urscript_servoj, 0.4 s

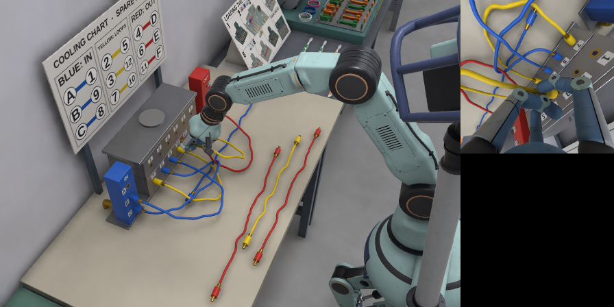R joints -4 23 88 -1 37 2, 611 44 1006, 38 2 -92, 92 5 38, 16, tips 0 28 101, 10 2 127, -9 2 128. Torso joints 240. Base. Camera 89 896 2014, 30 -63 -72, -91 -42 -1
servoj([-0.0721, 0.3990, 1.5358, -0.0217, 0.6501, 0.0324])
rq_move(226)
set_thumb([0.000, 0.028, 0.101])
set_index([0.010, 0.002, 0.127])
set_middle([-0.009, 0.002, 0.128])
set_torso([0.240])
set_base([0.000, 0.000, 0.0000])

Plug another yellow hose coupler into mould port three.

servoj([-0.0763, 0.5101, 1.4348, -0.0567, 0.6631, 0.1118])
rq_move(233)
set_index([-0.007, 0.001, 0.115])
set_middle([0.008, 0.002, 0.116])
